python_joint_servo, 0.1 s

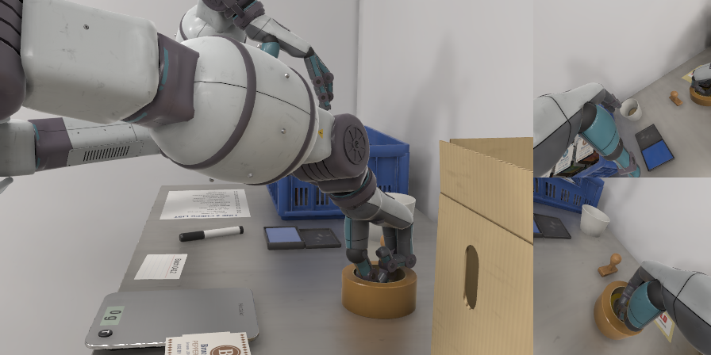R joints -18 137 46 98 101 -33 19, 848 -188 32, 3 1 -100, 86 51 4, 0, tips 23 50 148, 25 68 149, 8 54 93. L joints 123 33 -44 104 60 -115 51, 752 133 279, 0 0 -100, -100 0 0, 119, tips 21 13 152, 30 -130 154, 6 -130 154. Torso joints 280. Camera 611 -990 361, 9 98 -20, 100 -9 -1
right.servo_j([-0.317, 2.390, 0.807, 1.710, 1.770, -0.572, 0.326])
right.gripper.move(0.000)
right.move_thumb(0.023, 0.050, 0.148)
right.move_index(0.025, 0.068, 0.149)
right.move_middle(0.008, 0.054, 0.093)
left.servo_j([2.155, 0.572, -0.776, 1.809, 1.052, -2.010, 0.885])
left.gripper.move(0.119)
left.move_thumb(0.021, 0.013, 0.152)
left.move_index(0.030, -0.130, 0.154)
left.move_middle(0.006, -0.130, 0.154)
torso.move(0.280)

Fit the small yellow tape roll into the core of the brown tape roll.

right.servo_j([-0.320, 2.390, 0.807, 1.706, 1.773, -0.573, 0.321])
right.gripper.move(0.052)
right.move_thumb(0.021, 0.007, 0.152)
right.move_index(0.020, 0.108, 0.152)
left.servo_j([2.155, 0.571, -0.777, 1.808, 1.051, -2.009, 0.885])
